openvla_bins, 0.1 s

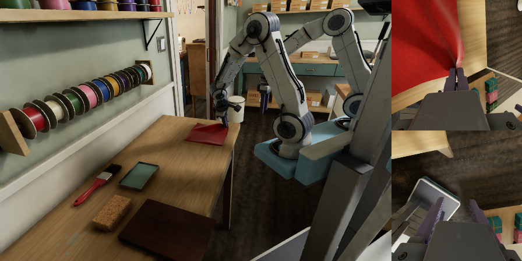R 363 -113 1108, 4 88 47, 57 -41 71, 50. L 156 -33 1072, 25 56 79, 36 -81 46, 3. Camera 537, -4 -88 -48

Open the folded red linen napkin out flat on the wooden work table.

128 128 128 128 128 128 159 128 132 129 133 128 127 4
